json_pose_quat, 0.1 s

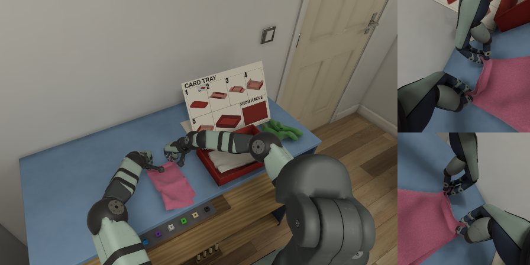R 686 -37 39, 5 3 -100, 87 50 6, 0, tips 14 38 102, 16 49 105, 3 46 104, -11 43 102. L 691 62 42, 5 -3 -100, -89 45 -6, 0, tips 13 -34 103, 20 -44 105, 3 -44 105, -11 -39 102. Base. Camera 8 190 911, 63 -33 -71, -46 -89 0
{"right": {"position": [0.686, -0.037, 0.039], "rotation": [0.013, 0.501, 0.865, 0.026], "gripper": 0.000, "thumb": [0.014, 0.038, 0.102], "index": [0.016, 0.049, 0.105], "middle": [0.003, 0.046, 0.104], "ring": [-0.011, 0.043, 0.102]}, "left": {"position": [0.691, 0.062, 0.042], "rotation": [0.014, -0.525, 0.850, -0.024], "gripper": 0.000, "thumb": [0.013, -0.034, 0.103], "index": [0.020, -0.044, 0.105], "middle": [0.003, -0.044, 0.105], "ring": [-0.011, -0.039, 0.102]}, "base": [0.000, 0.000, 0.000]}

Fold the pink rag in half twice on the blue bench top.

{"right": {"position": [0.693, -0.037, 0.032], "rotation": [0.015, 0.501, 0.865, 0.027], "thumb": [0.015, 0.050, 0.097], "index": [0.016, 0.037, 0.100], "middle": [0.004, 0.044, 0.103]}, "left": {"position": [0.697, 0.063, 0.034], "rotation": [0.015, -0.526, 0.850, -0.024], "thumb": [0.014, -0.049, 0.096], "index": [0.017, -0.033, 0.100], "middle": [0.004, -0.039, 0.103]}}
